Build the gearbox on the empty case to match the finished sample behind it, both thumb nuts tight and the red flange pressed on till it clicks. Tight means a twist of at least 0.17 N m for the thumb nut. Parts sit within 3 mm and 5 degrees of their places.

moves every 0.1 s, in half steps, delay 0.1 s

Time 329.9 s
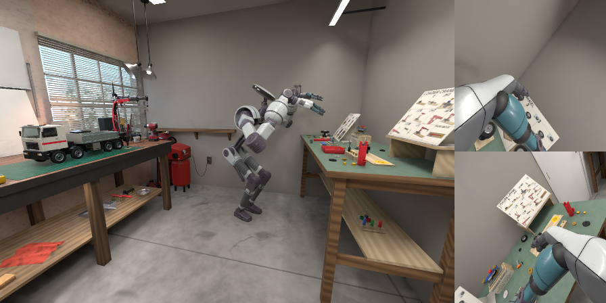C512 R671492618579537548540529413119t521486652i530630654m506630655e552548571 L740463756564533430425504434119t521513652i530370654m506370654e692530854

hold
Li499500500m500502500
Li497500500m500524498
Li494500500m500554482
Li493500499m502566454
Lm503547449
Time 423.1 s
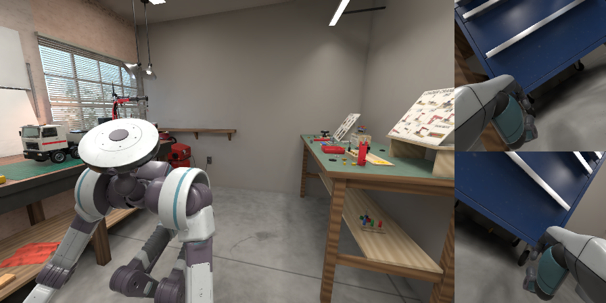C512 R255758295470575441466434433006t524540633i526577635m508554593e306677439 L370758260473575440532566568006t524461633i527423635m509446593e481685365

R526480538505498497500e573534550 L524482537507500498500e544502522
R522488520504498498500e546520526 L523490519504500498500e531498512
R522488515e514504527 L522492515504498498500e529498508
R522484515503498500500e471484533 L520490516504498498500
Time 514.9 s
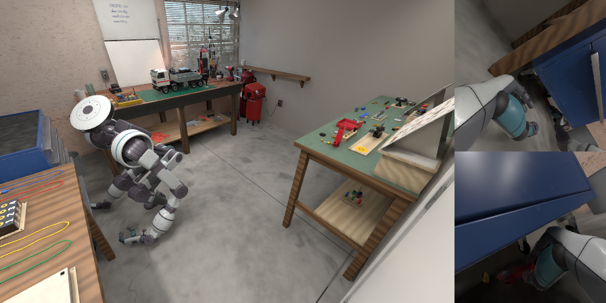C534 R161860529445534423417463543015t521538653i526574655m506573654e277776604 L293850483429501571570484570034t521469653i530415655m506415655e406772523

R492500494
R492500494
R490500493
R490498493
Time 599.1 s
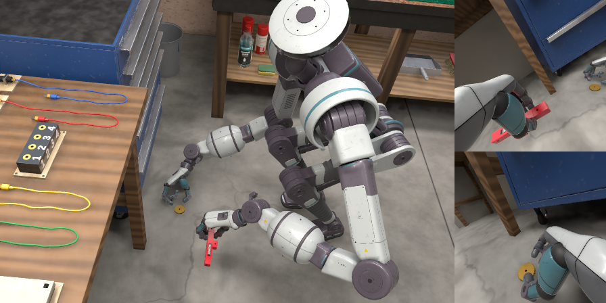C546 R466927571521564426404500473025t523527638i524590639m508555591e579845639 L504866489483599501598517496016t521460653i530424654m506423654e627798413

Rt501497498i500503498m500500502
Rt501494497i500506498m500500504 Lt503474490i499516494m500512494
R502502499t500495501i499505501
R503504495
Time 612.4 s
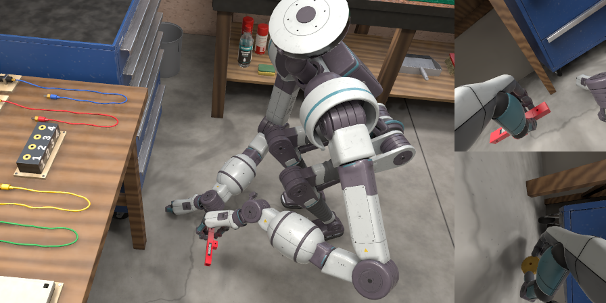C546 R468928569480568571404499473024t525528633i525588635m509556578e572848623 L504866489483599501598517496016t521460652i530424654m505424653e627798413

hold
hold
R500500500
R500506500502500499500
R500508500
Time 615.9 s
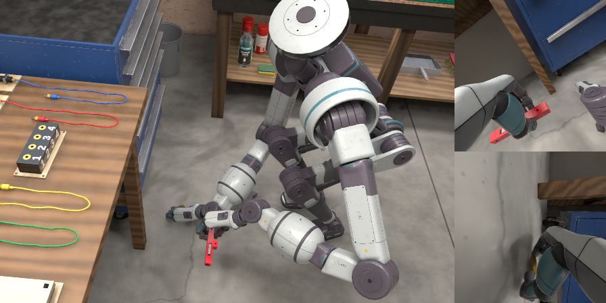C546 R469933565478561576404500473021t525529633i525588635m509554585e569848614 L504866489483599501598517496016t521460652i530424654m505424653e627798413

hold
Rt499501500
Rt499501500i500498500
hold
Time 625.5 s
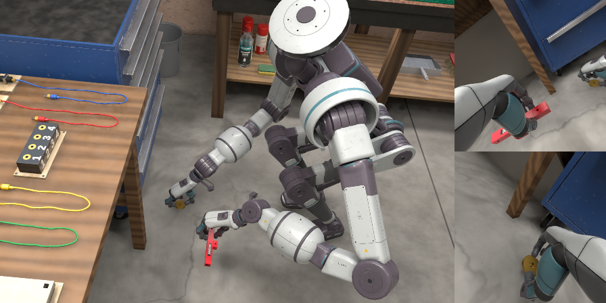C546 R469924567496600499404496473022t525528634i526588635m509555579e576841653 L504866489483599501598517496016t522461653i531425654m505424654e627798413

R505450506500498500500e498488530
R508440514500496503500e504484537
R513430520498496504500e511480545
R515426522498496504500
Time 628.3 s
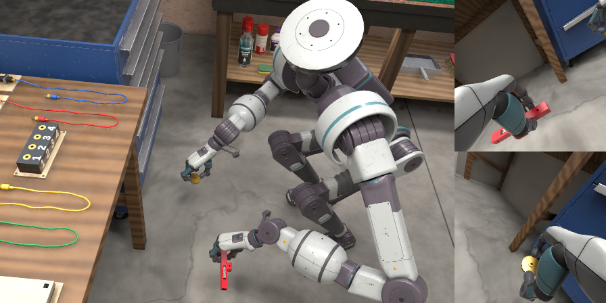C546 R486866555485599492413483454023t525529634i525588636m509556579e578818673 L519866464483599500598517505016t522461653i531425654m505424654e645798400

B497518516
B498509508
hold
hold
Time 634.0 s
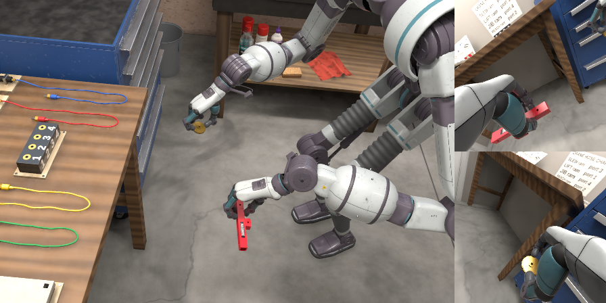C546 R488777544484598492415482451023t524529633i526588636m509556579e595750646 L524777453482598499598518508016t521461653i531425654m505424654e670738425

R499452498e500458497 L500452500e501458504
R498448501e502458499 L499450498e501458504
R498452501e502456499 L499452498e501458504
R500452500e502456499 L499452498e501456504
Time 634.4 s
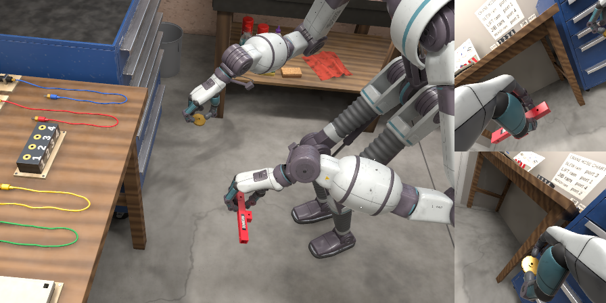C546 R488767544484598492415482451023t524529633i526588636m509556579e595741645 L524767453482598499598518508016t521461653i531425654m505424654e670729426

R499450498e502454499 L498452501e501456504
R499448498498500501500e502454499 L498450501498500501500e501454504
R500450500e502454499 L498448501e501456504
R500452500e502456499 L500450500e502456506
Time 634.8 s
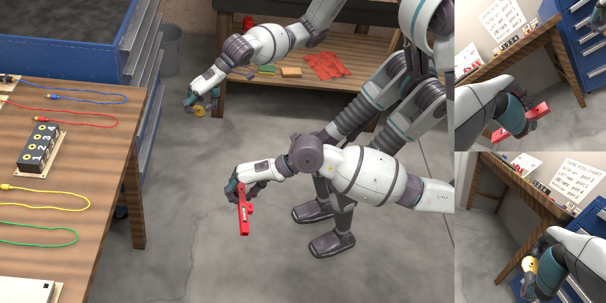C546 R488757544484598491415482451023t524529633i526588636m509556579e595731645 L524757453482598498598518508016t521461653i531425654m505424654e670720427

R498452501e500454497 L500452500e502456506
R498452501e502454496 L499452498e502454506
R500454500e503452497 L500454500500500500500e502454506
R500454500e503452497 L500456500e502454506
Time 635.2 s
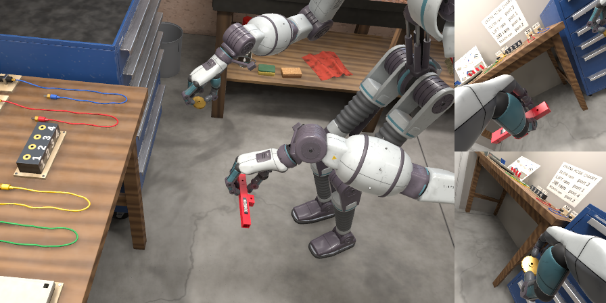C546 R488746544484598491415481451023t524529633i526588636m509556579e595720644 L523746453482598498598519508016t521461653i531425654m505424654e670709428

R502458499e503452497 L501456502e502454506
R500458500t502516495e505452496 L501458502e503454507
R503462500e507452497 L503462500e505454509
R504470502502500499500e510454497 L504472502502500499500e507456512
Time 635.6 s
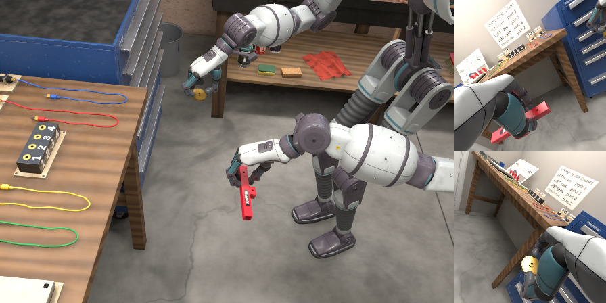C546 R488739544484598491415481451023t525529634i526588636m509556579e596712644 L524739453481598498598519508016t521461653i531425654m505424654e671702429

R507486502e510466497 L506484501e506468513
R507496502500500497500e509482498 L507496502500500497500e506486511
R508508504 L507506502
L501500502
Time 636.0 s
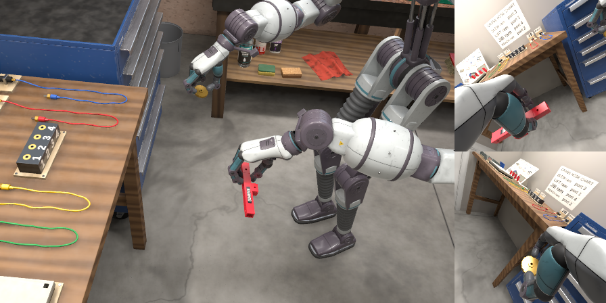C546 R489737544485599492415483451023t525528634i526587636m509556579e598705643 L525737454483599499598517508016t521461653i531425654m505424654e672695432

hold
hold
hold
R493468498500500503500 L495472497500500503500
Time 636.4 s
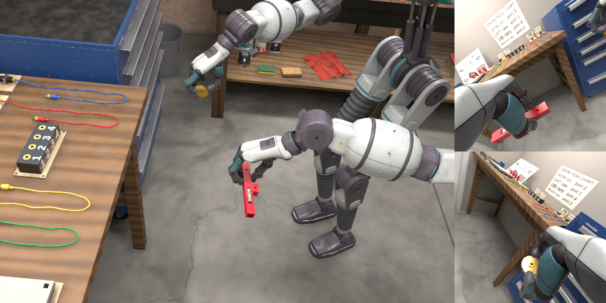C546 R489737544485599492415483451023t525528634i526587636m509556579e599705643 L525737454483599499598517508016t521461653i531425654m505424654e672696432

R489442496498500504500 L489446493499500506500
R485422497497500505500 L486430488499500508500
R486424496498500504500 L487432490499500508500
R485422497497500505500 L486430488499500508500
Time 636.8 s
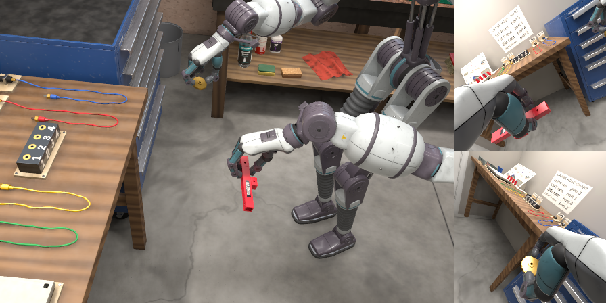C546 R487726544483598490415480451023t525528634i526587636m509556579e596705643 L523727452479598499597521508016t521461653i531425654m505424654e671695430

R485422494497500505500 L484428490498500507500
R485424494497500505500 L486430488498500507500
R485422494498500504500 L485430491501500507500
R485422497498502504500 L487432490501500507500
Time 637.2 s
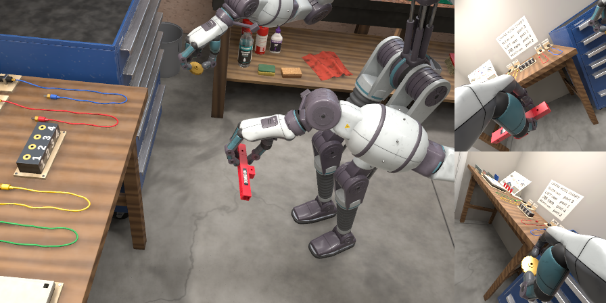C546 R484709542479597488416476451023t525528634i526587636m509556579e588703642 L520712450474596498596527508016t521461653i531425654m505424654e668692426

R485420497497500505500 L486428488499500508500
R486422496497500505500 L486430488499500508500
R486422496497500505500 L486430488499500508500
R486424496497500505500 L485430491499500508500
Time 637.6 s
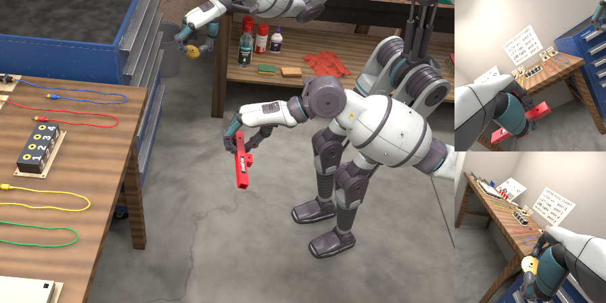C546 R481695542476596486417472452023t525528634i526587636m509556579e582702641 L517699448469595498595531508016t521461653i531425654m505424654e666690423

R485422497497500505500 L487430490499500508500
R485424497498500504500 L487430490499500508500
R485424497497500505500 L487430490499500508500
R486432496 L484432490499500508500
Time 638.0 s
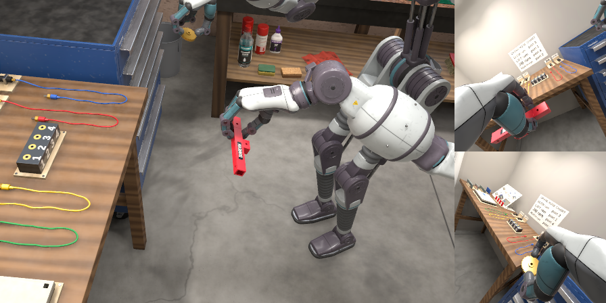C546 R478679541472595484418468453023t525528634i526587636m509556579e573700638 L514685446463593497593537508016t521461653i531425654m505424654e661688420

R490444498498500504500 L486432488498500507500
R494466499 L488440492498500507500t502473490i498517493m501511495
L492452493499500506500
R502498499 L495472497
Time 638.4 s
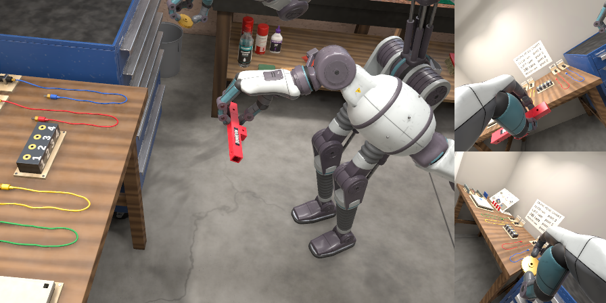C546 R476670540470594483418466453023t525528634i526587636m509556579e566698636 L511673444459591496591542508016t521461653i529425654m506424654e656686416

hold
L500498500
hold
hold
B498501501
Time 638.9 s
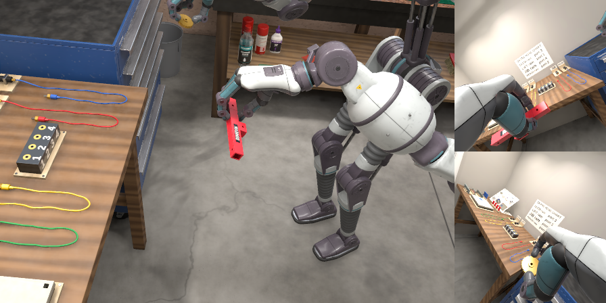C546 R476670540470594483419466453023t525528634i526587636m509556579e566698636 L511670444458591497590542508016t521461653i529424654m506424653e654685415

B495504503
B491508506
B488511508
B484514511
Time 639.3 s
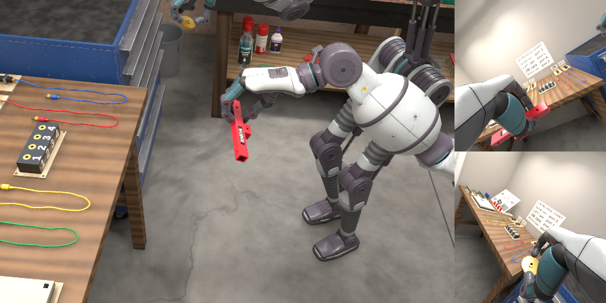C546 R480670537471594483419466452023t525528634i526587636m509556579e569698634 L516670441458591496590542509016t521461653i529424654m506424653e660685414

B481517513
B477520516
B474523518
B471526520
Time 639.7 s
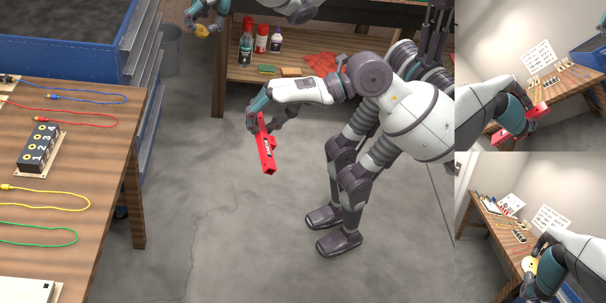C546 R490671527471594482421466449023t525528634i526587636m509556579e574698628 L529670433458591494590542512016t521461653i529424654m506424653e672685412

B468528521
B465530523
B463532525
B461534527
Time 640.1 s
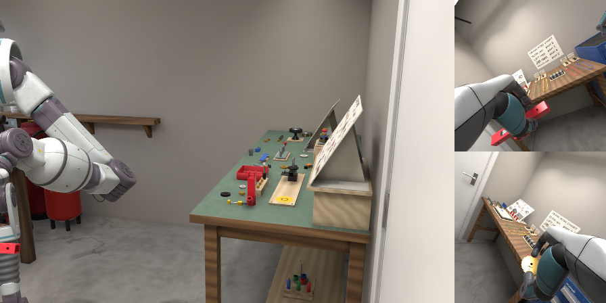C515 R267600430514594469540466415023t525528634i526587636m509556579e179628528 L366600456500591458500542591016t521461653i529424654m506424653e407615597

B459536528
B457538529
B455539530
B454539531
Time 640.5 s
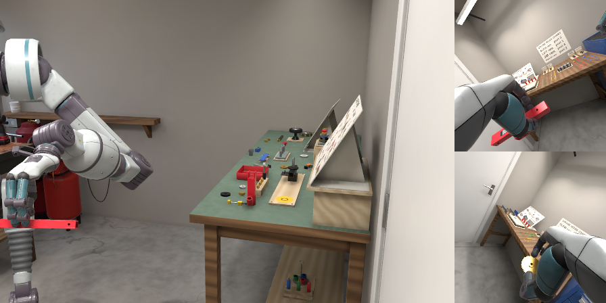C515 R287600448516594470546466418023t525528634i526587636m509556579e191628537 L384600481503591458494542590016t521461653i529424654m506424653e414615620

B453540532
B453540532
B453541532
B453541532
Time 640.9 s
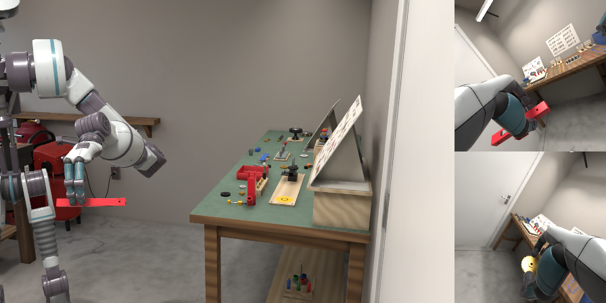C515 R314600476519594472554466423023t525528634i526587636m509556579e211628557 L407600519507591458484542589016t521461653i529424654m506424653e423615665

B453540532
B454539531
B455539530
B456538530
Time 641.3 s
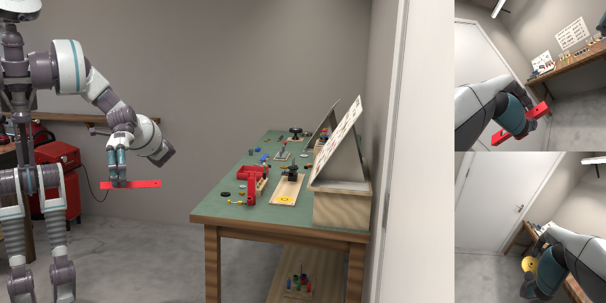C515 R333600500521594473560466427023t525528634i526587636m509556579e221628570 L422600550510591459477542588016t521461653i529424654m506424653e426615692

B457537529
B459535528
B462533526
B464531524
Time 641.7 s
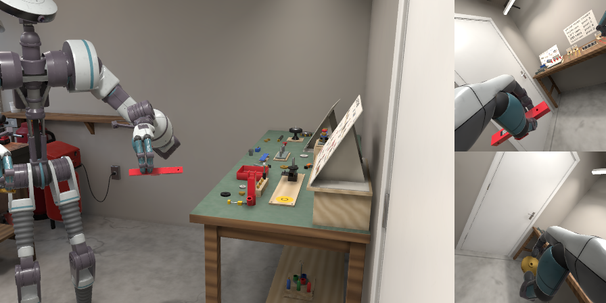C515 R350600526524594475565466433023t525528634i526587636m509556579e233628587 L435600583514591460470542586016t521461653i529424654m506424653e427615725

B467529522
Lt501473490i501516494 B469527521
B472525519
B475522517
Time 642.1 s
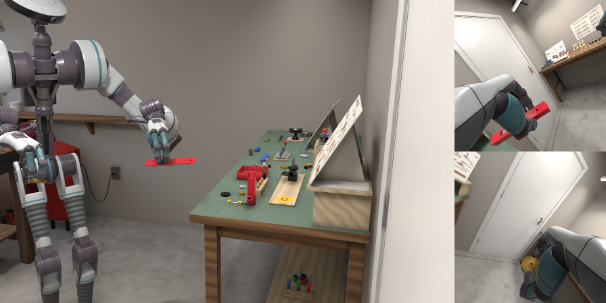C515 R361600547525594477569466437023t525528634i526587636m509556579e242628601 L442600609516591461465542584016t521461653i529424654m506424653e426615751

B479519514
B483516512
B486513510
B489509508
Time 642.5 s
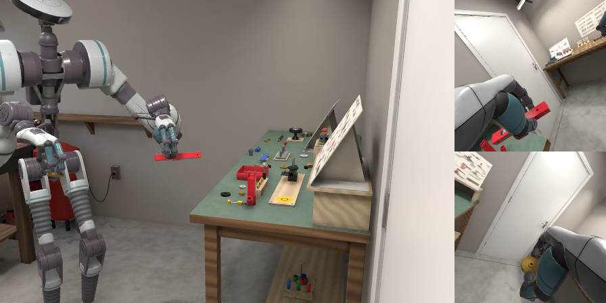C515 R369600561526594478572466440023t525528634i526587636m509556579e248628612 L447600627518591462461542582016t521461653i530424654m506424654e424615771

B493506505
hold
B500502501
B501503501
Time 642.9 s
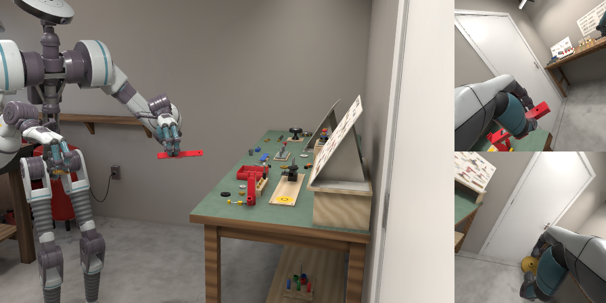C515 R370600564526594478573466441023t525528634i526587636m509556579e249628614 L448600631518591462461542582016t521461653i530424654m506424654e423615775

B501505503
B501508505
B501511506
Rt500517493i502484493 B501514507
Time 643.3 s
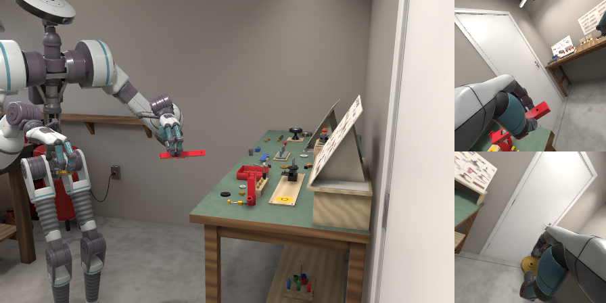C515 R373600566527594478573466441023t525528634i526587636m509556579e251628614 L451600633519591462460542581016t521461653i530424654m506424654e424615777

B502516508
B503518510
B504520511
B504522513
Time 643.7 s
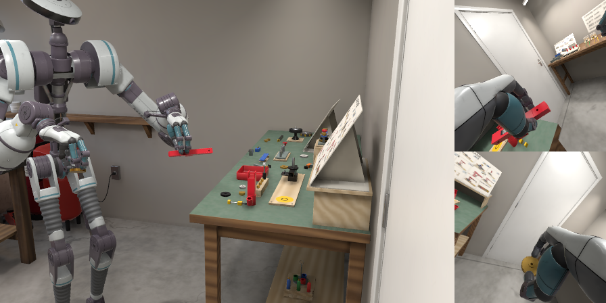C515 R383600571527594479575466443023t525528634i525587635m509556579e258628617 L458600640520591463458542580016t521461653i530424654m506424654e428615783

B504525514
B504527515
B504529515
B504531516
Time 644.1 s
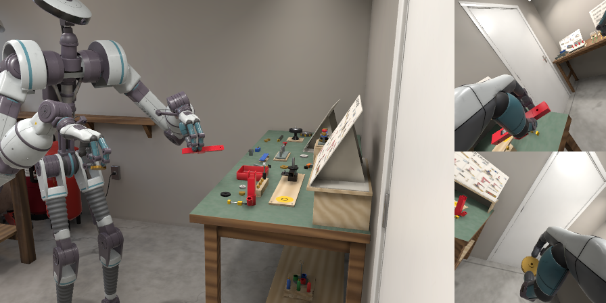C515 R397600580528594480577466446023t525528634i525587635m509556579e271628620 L470600652521591463455542579016t521461653i530424654m506424654e434615793

B505532518
B505534519
B505536520
B505537520
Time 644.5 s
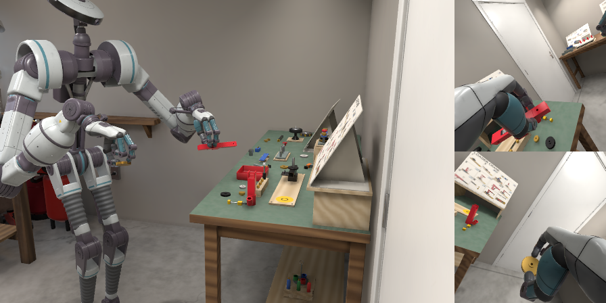C515 R415600592529594482580466450023t525528634i525587635m509556579e287628626 L484600668523591465451542576016t521461653i530424654m506424654e441615806

B506538521
B506539521
B506541522
B506541522
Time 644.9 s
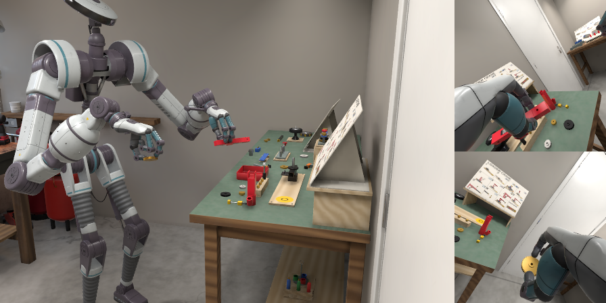C515 R436600608530594483582466455023t525528634i525587635m509556579e305628633 L500600688525591466446542573016t521461653i530424654m506424654e449615823

B506542523
B506542523
B506543524
B506543524
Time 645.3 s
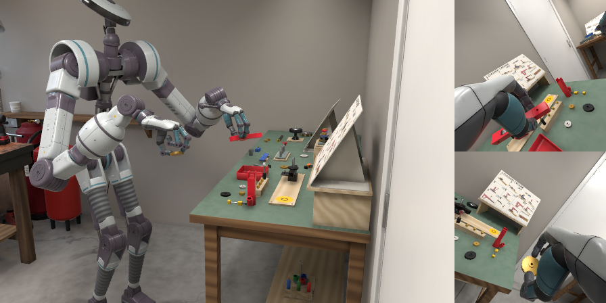C515 R457600626531594485585466460023t525528634i525587635m509556579e325628643 L516600710527591468442542569016t521461653i530424654m506424654e456615841

B506543524
B506543523
B506543523
B506542523
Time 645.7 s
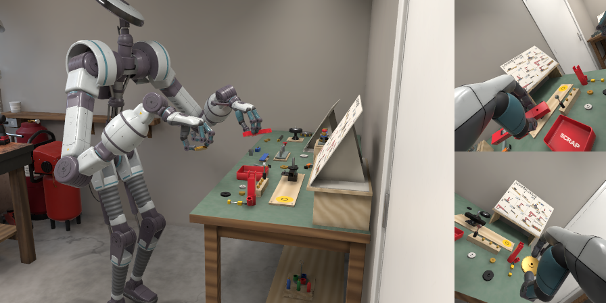C515 R480600649532594488588466467023t525528634i525587635m509556579e349628657 L533600737529591470437542565016t521461653i530424654m506424654e463615866

B506542523
B506541522
B506540522
B506539521
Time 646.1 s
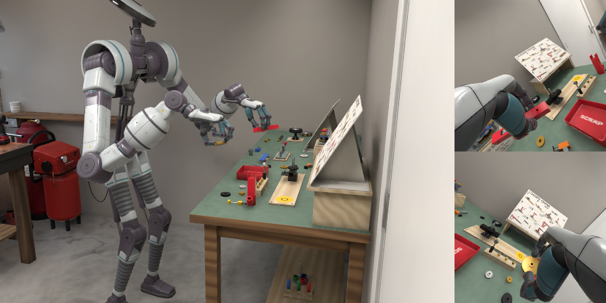C515 R496600667533594489590466472023t525528634i525587635m509556579e363628667 L543600758531591471433542561016t521461653i530424654m506424654e466615881

B506538521
B505537520
B505535520
B505534518
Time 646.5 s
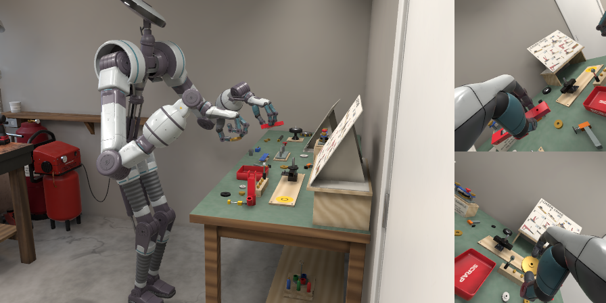C515 R512600687533594491591466477023t525528634i525587635m509556579e379628679 L554600781533591473429542557016t521461653i530424654m506424654e469615899

B505532517
B505530516
B504528516
B504526515
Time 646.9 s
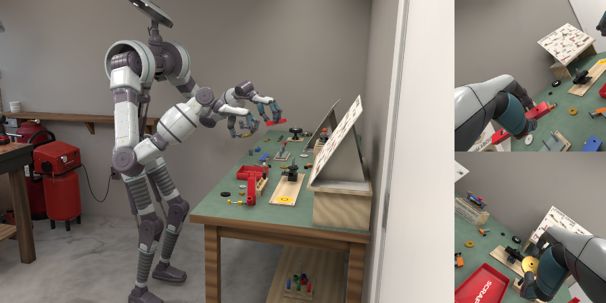C515 R524600705534594493592466482023t525528634i525587635m509556579e392628690 L561600800534591475427542553016t521461653i530424654m506424654e471615914

B504524513
B504522512
B503520511
B502518510
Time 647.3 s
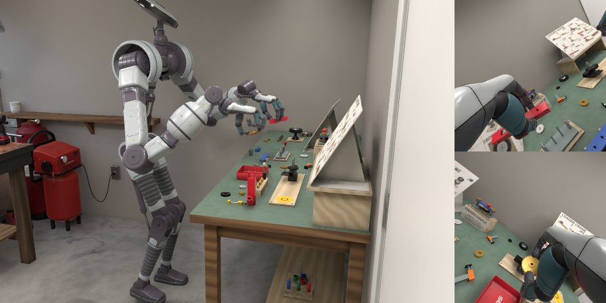C515 R532600718534594494593466485023t525528634i525587635m509556579e401628699 L566600815535591476425542551016t521461653i530424654m506424654e472615926

B502515508
B502512507
B502510505
B501508504
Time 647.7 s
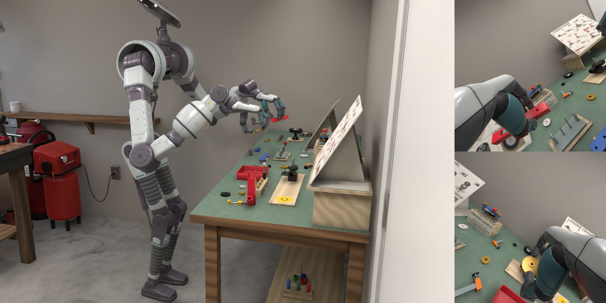C515 R537600726534594495593466487023t525528634i525587635m509556579e407628705 L569600824536591477424542549016t521461653i530424654m506424654e472615933

B501505503
hold
hold
hold
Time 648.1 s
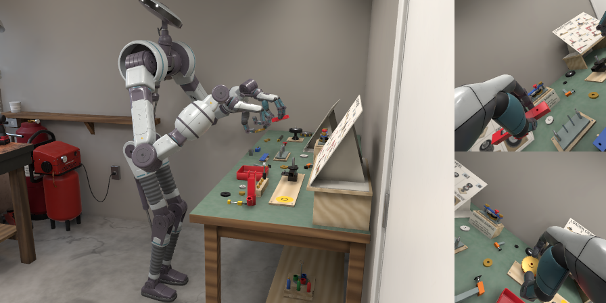C515 R539600729534594495593466488023t525528634i525587635m509556579e409628707 L570600827536591477423542548016t521461653i530424654m506424654e472615936

R519514515500496503500 L498510509506514502500
R537528533501494508500 L501522521512528505500
R552538547500492510500 L503528531514536509500
R555540550498492512500 L503528528514538509500
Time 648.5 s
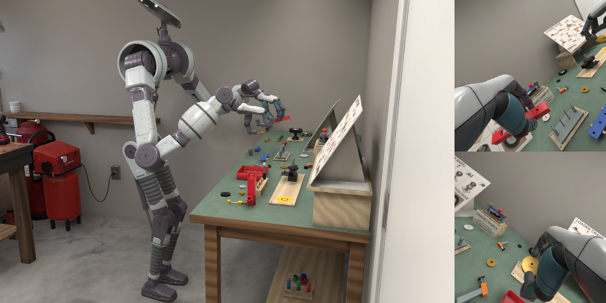C515 R543604733531595497595469491023t525528634i525588635m509556579e413628708 L569603829531593479429538560016t521461653i530424654m506424654e473610941

R554540547500492513500 L501526527514536509500
R553538546501492511500 L498526524512536507500
R553540546502490510500 L500524526512536507500
R553540549501490508500 L500526526514538509500
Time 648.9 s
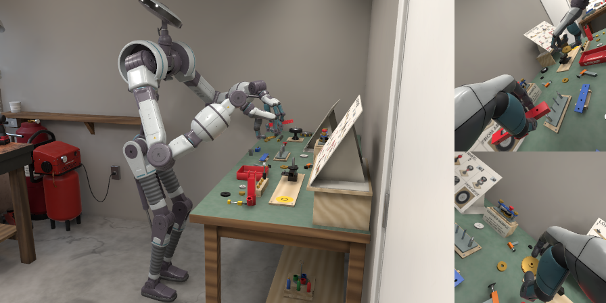C515 R554612743523597498597477496023t525528634i525588635m509556579e425628713 L569609834521596481445527579016t521461653i530424654m506424654e478595952

R554540547500492510500 L501526527514536509500
R554540547501492511500 L500528526514536509500
R554540547501492511500 L498528524514536509500
R553540549500490510500 L499524523514536509500
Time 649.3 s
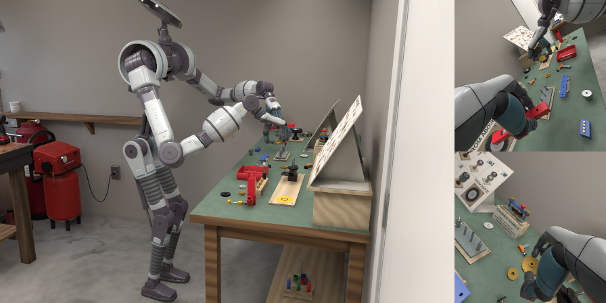C515 R565621753515599500599485503023t525528634i525588635m509556579e436627719 L568615840512598487466516593016t521461653i530424654m506424654e483587956

R554540547500492510500 L499526520514536509500
R554540544502492510500 L499528520514536509500
R548542542502492510500 L499530517514536509500t502472490m500510496
R539544535501492508500 L500530516514534509500
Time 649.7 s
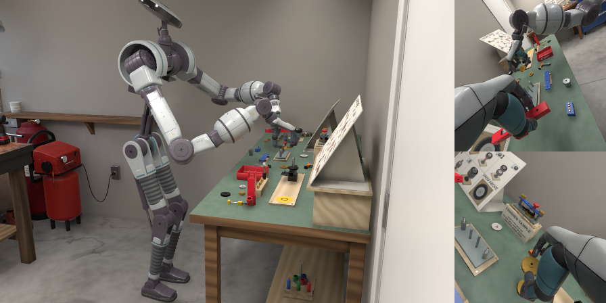C515 R576630763507600500599493509023t525528634i525588636m509556579e447625725 L568621844504600494490506599016t521461653i530424654m506424654e488586953

R525542523 L498532512511524506500
R514540511 L498534509506512502500
R503540505 L496538507
R499540502 L498540506
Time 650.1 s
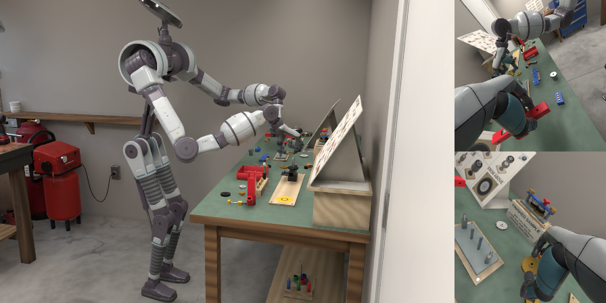C515 R581639767503600501599497511023t525528634i525588636m509556579e452624730 L567628847500600500505500600016t521460653i530424654m505424654e492587949

R500540500 L499540504
R500540500 L500540503
R500526500 L500540500
R498508499 L498538499
